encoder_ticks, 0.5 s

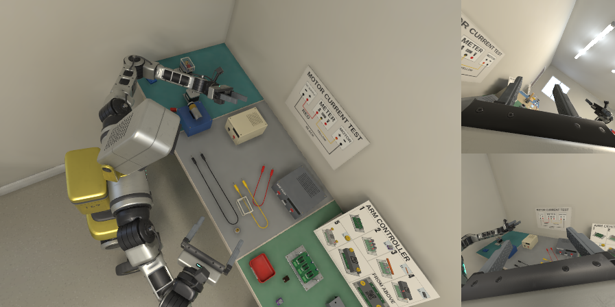R joints 35 60 54 127 -63 90 7, 262 -307 1364, 74 67 -7, 68 -73 11, 110. L joints 50 68 -52 105 32 29 -102, 520 203 1220, 54 -74 40, -82 -36 44, 62. Torso joints 444. Base. Camera 71 -427 2164, 32 37 -87, 93 -29 22
2441,2734,2667,3499,1326,3076,2127,110,2616,2824,1452,3247,2417,2383,890,62,444,0,0,2048

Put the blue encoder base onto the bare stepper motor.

2441,2734,2667,3498,1326,3076,2127,110,2812,3031,1260,3172,1980,2467,1527,62,444,0,0,2048
